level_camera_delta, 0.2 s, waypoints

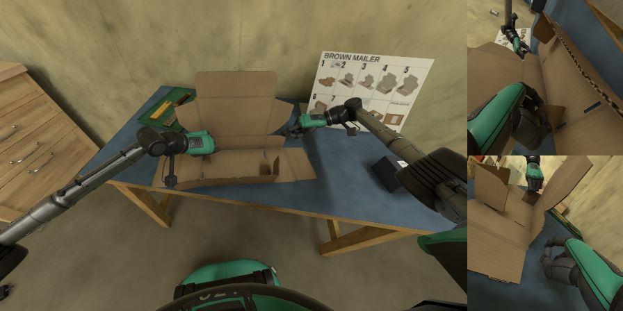R 266 463 478, -31 95 4, -94 -31 14, 0, tips 33 78 95, 29 110 121, 5 40 64, -10 38 59, -22 37 54. L -89 437 369, -3 87 49, -97 9 -22, 0, tips 18 -42 101, 19 -57 107, 7 -45 62, -10 -43 56, -22 -42 51. Base. Head -9 43. Camera 1278, 2 77 63, 100 -2 0

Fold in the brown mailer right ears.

R488491434500499501500t500500500i500500499m500500500r500500500l500500501 L498520502497500502500t502484493i504519488m500501501r500500500l501501501 B500500500
